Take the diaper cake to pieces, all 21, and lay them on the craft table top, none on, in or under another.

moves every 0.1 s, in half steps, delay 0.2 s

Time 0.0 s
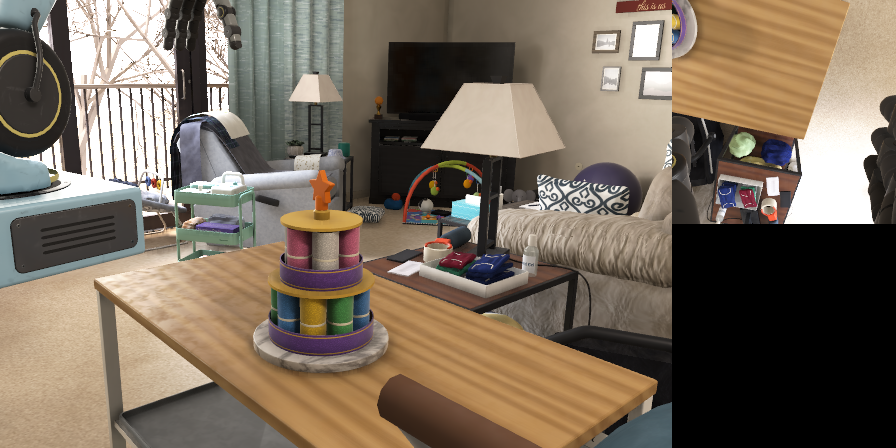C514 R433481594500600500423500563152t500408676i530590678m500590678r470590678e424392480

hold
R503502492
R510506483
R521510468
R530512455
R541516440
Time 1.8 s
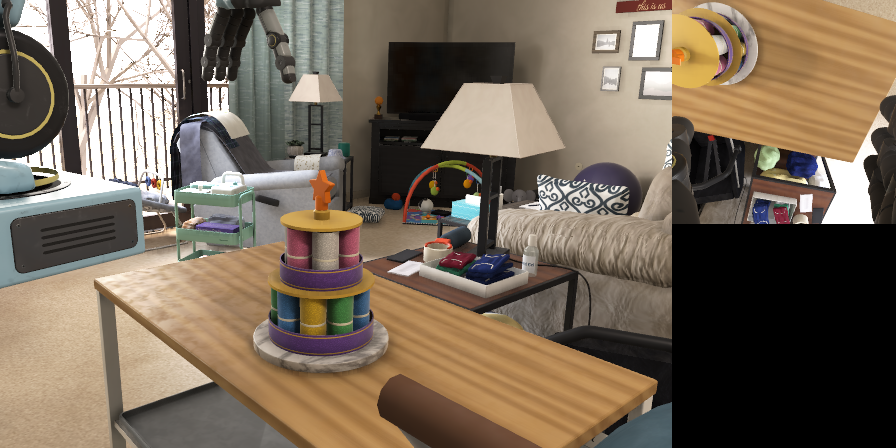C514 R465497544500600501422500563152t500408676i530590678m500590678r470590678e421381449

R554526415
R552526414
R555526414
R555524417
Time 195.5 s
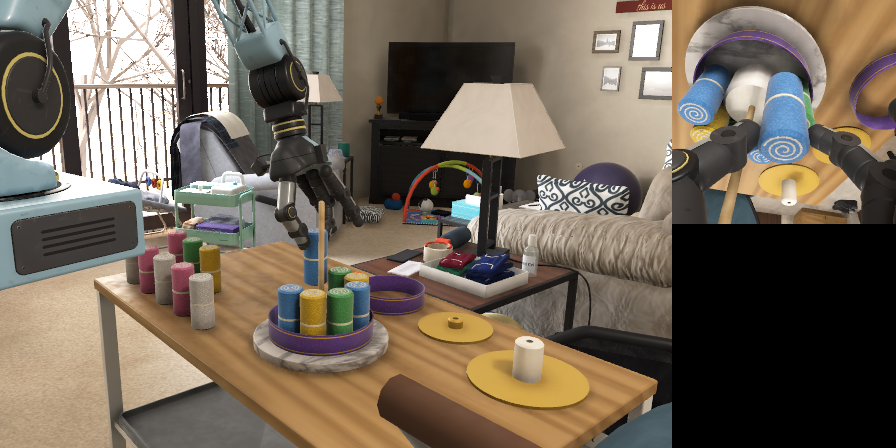C514 R493566524523596485556499583038t500468676i530596676m500530678r470605672e428404497

R444464541497492500500r500497501
R427486553497488500500
R422496557500488500500r500497501
R419500557500486500500r500496502
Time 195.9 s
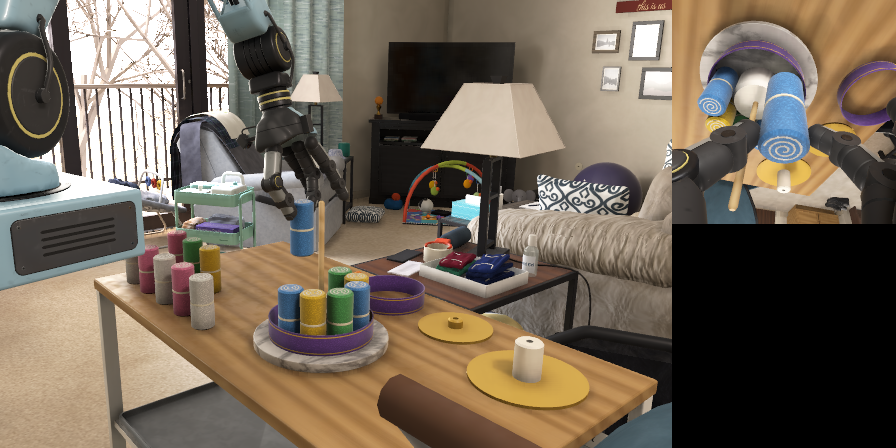C514 R487556529524596486553499585038t500468676i530595676m500530678r470602673e422397488

R418500559500486500500r500495502
R418498559500486500500
R418498559500488500500
R419498557499486502500
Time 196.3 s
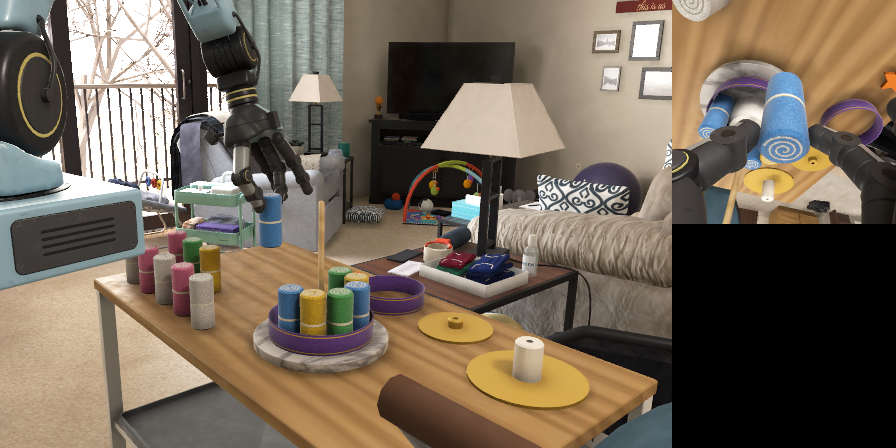C514 R469555542526596488544500590038t500468676i530595676m500530678r470596676e414397490

R422502557499486502500
R432516547502488501500
R448534534502492501500
R472562519
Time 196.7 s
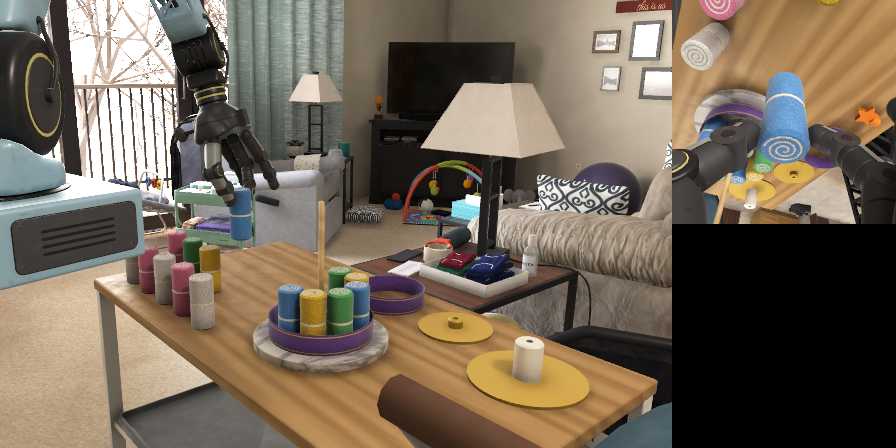C514 R453555553526596489536500593038t500468676i530595676m500530678r470595676e406399493

R490586507
R498594499
R502586497
R502572497
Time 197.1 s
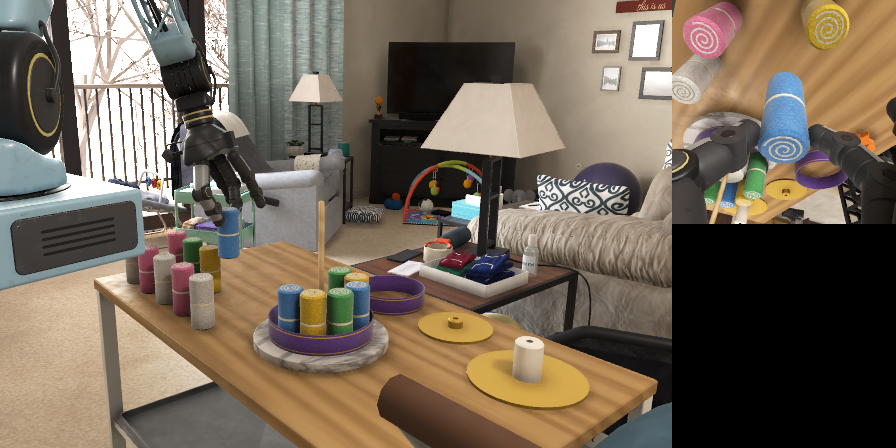C514 R447569557526596490533500594038t500468676i530595676m500530678r470595676e403405502

R501562498
R499550502
R500540500
R501528498
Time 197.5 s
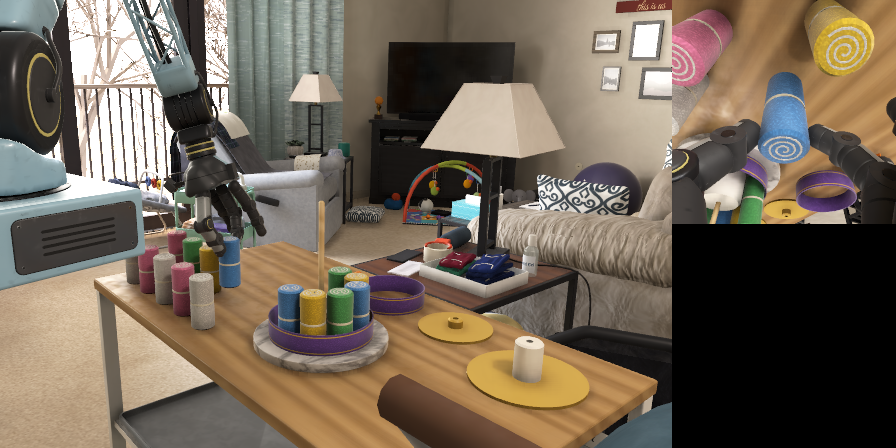C514 R447583556526596490534500594038t500468676i530595676m500530678r470595676e403414513

R501518498
hold
hold
hold
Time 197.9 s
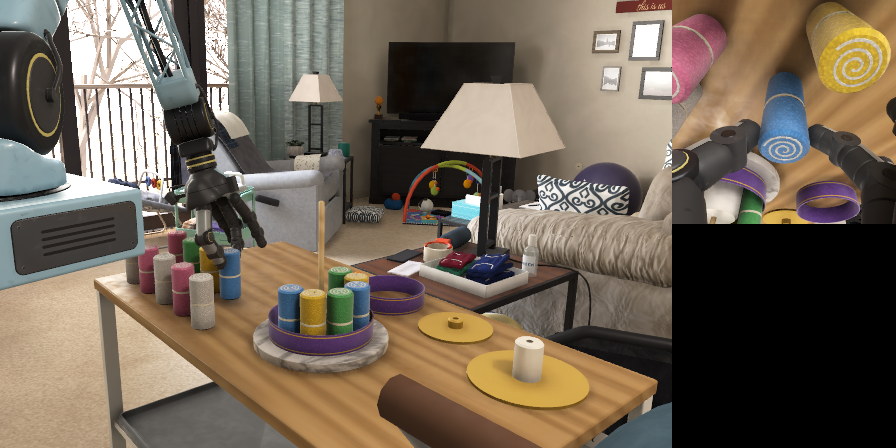C514 R447588556526596491533500594038t500468676i530595676m500530678r470595676e403419517

hold
R500500500
R500502500
R500504500
R500506500
R500506500
R498506499
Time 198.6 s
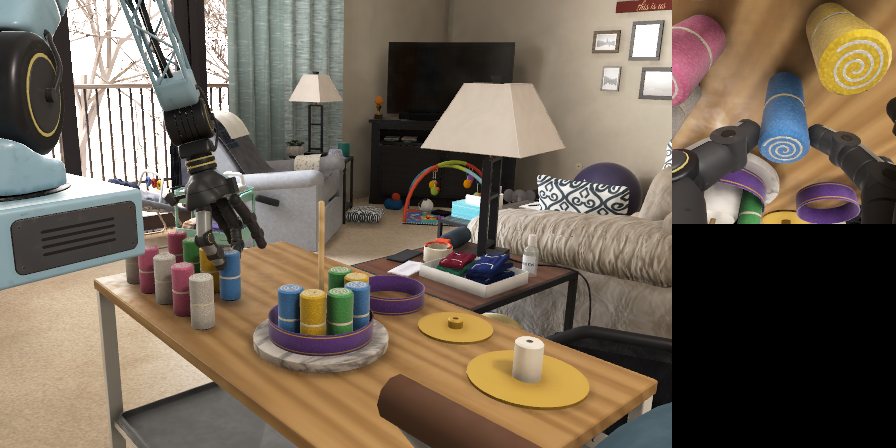C514 R447589557526596491533500594038t500468676i530595676m500530678r470595676e403419517

R498506499
R500508500
R500508500
R500508500
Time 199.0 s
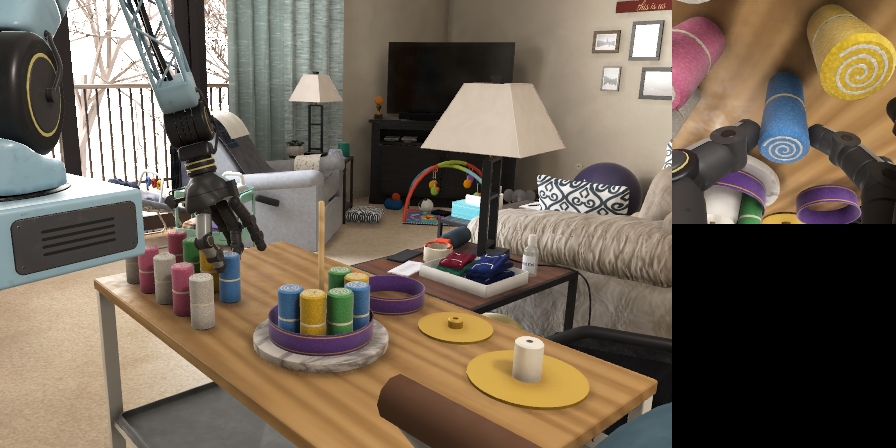C514 R447590556526596491533500594038t500468676i530595676m500530678r470595676e403420518

R500500500
hold
hold
hold
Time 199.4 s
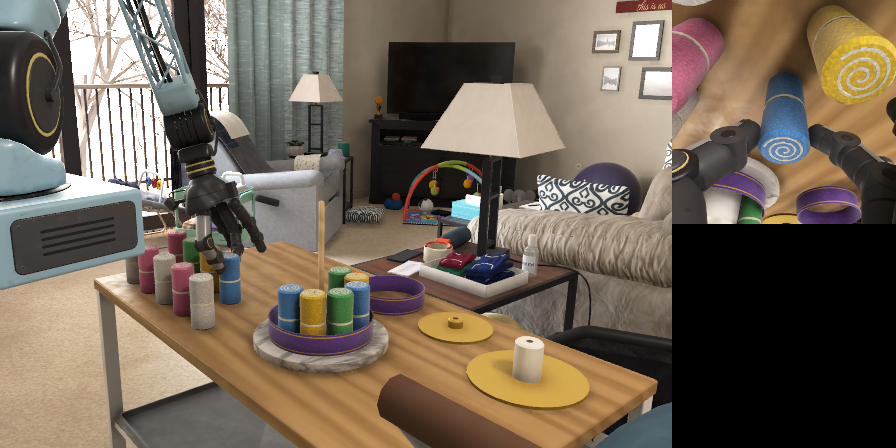C514 R447591557526596491533500594038t500468676i530595676m500530678r470595676e403421519

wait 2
Rt500506499m500490498
Rt500501500m500498500
Rt500499500m500501500
hold
Rt500499500
Rt500499500m500501500
Rt500496500m500504500
Rt500491500i500512494m500508500r500512494
Ri500517491r500520489
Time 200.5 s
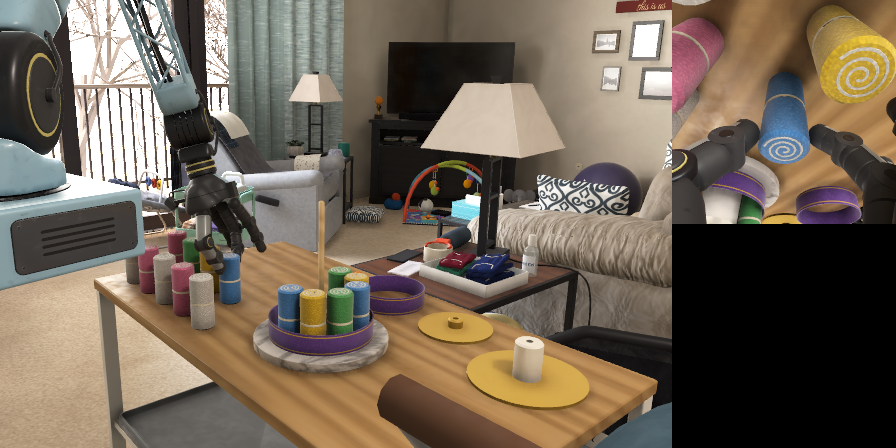C514 R447591557526596491533500594042t500466676i530595676m500532678r470595676e403421518

Rt500495500i500521487r500520488
Ri500515490r500516489
Ri500512490r500511491
Ri500508493r500508494
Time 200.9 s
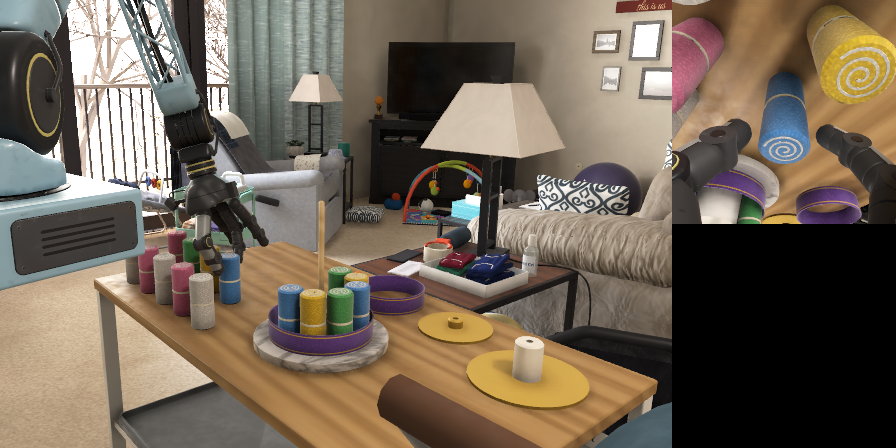C514 R447591557526596491533500594057t500459676i530613666m500539678r470614665e403421519

hold
Ri500503497
Rr500501499
Ri500503497r500501499
Ri500507494
R500490500
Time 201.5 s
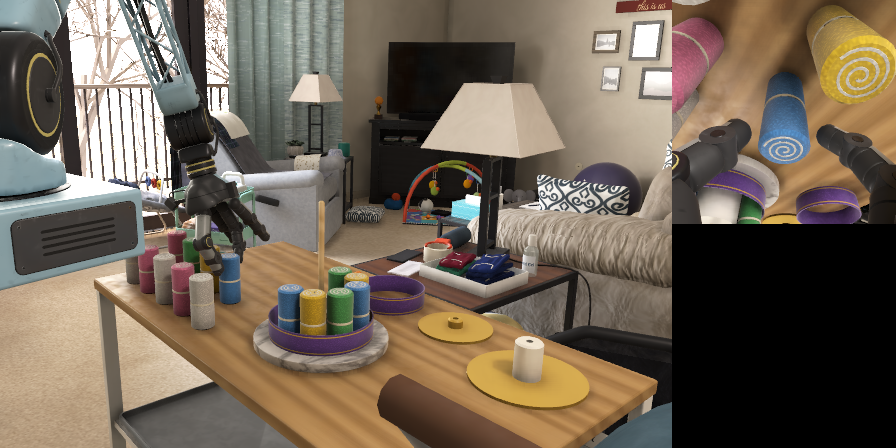C514 R447591557526596491533500594057t500459676i530618663m500540678r470624658e403421519

R498476499i500508493
R498458499i500503497
R500444500
R506434499500502500500
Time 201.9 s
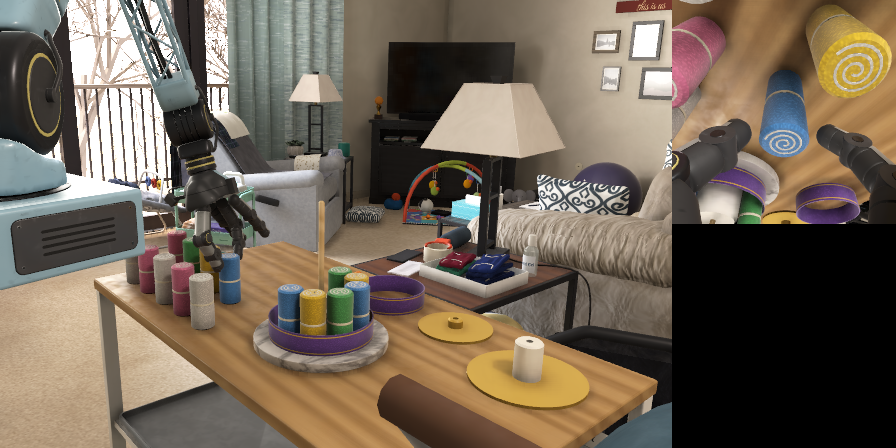C514 R447588557526596491533500594057t500459676i530625657m500540678r470624657e403419517

R511428498498506499500
R522440494498516499500
R534458490498524499500
R547476487498532499500
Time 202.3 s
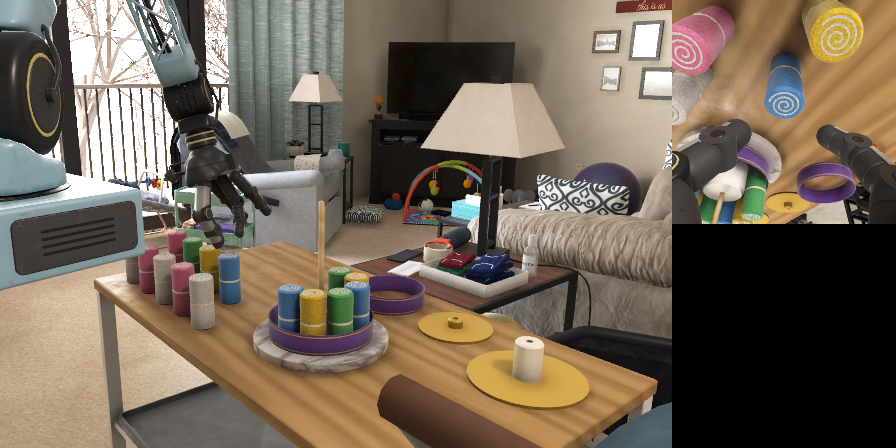C514 R448575556526596490536500593057t500459676i530625657m500540678r470624657e403411509

R553486484498536499500
R556490484498538499500
R556492484498538499500
R556490484498536499500
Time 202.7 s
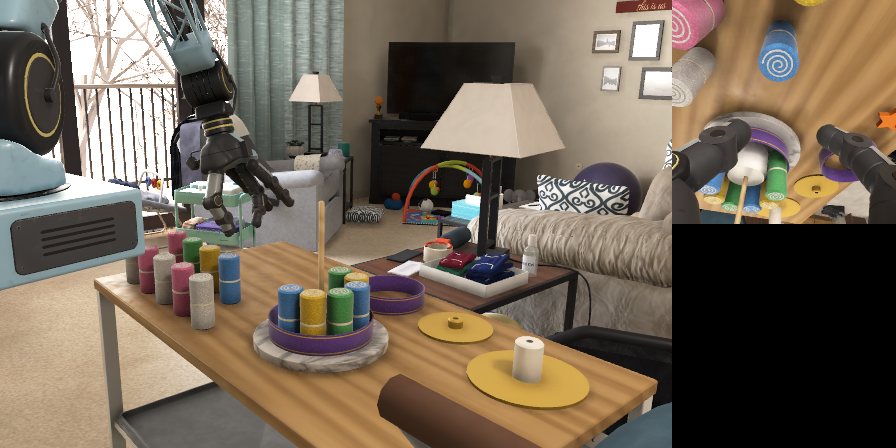C514 R457570553524596484556500583057t500459676i530625657m500540678r470624657e407409507

R556492484498536499500
R558492485500538500500
R558492485500538500500
R558490485498538499500
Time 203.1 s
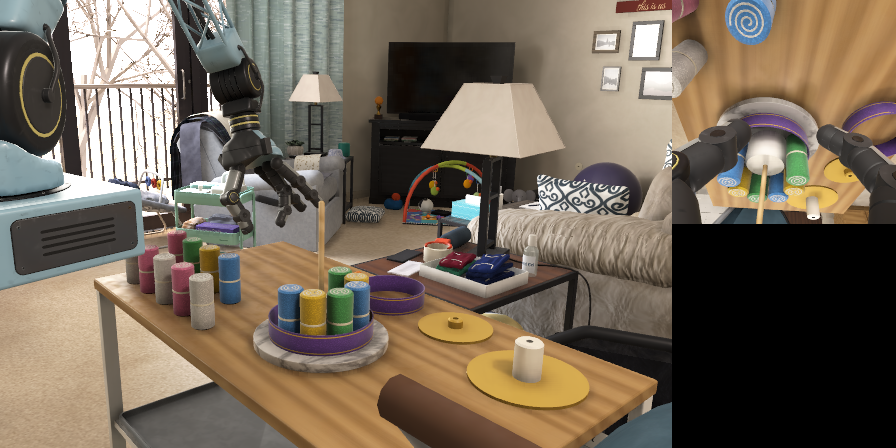C514 R469568550520595478575500566057t500459676i530625657m500540678r470624657e412410508

R558490485498536499500
R556492484498536499500
R558492478498534499500
R557494465498528499500
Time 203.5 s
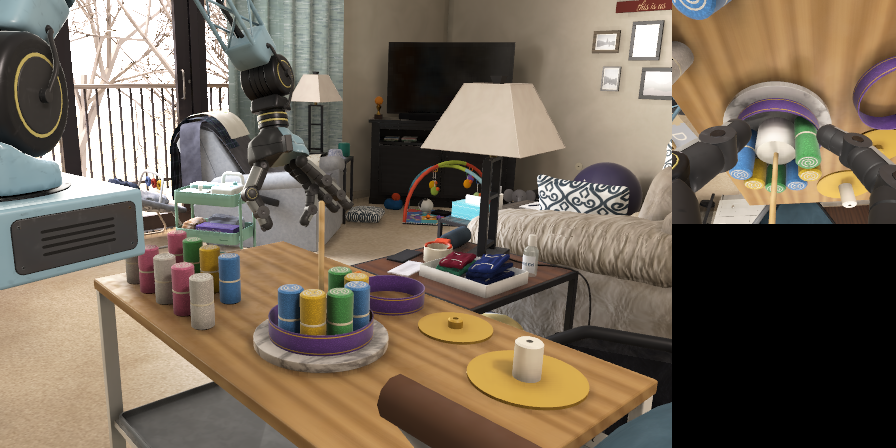C514 R480566547513595473590500544057t500459676i530625657m500540678r470624657e419413510

R558498453500520500500
R561506436500514500500
R567512425
R564512425
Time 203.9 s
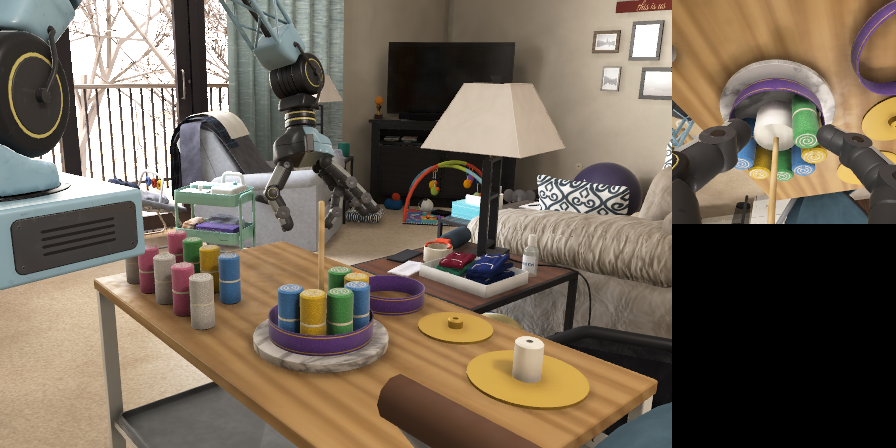C514 R491566540508595470596500527057t500459676i530625657m500540678r470624657e425414510

R556510429
R540514448
R525524466
R511528485
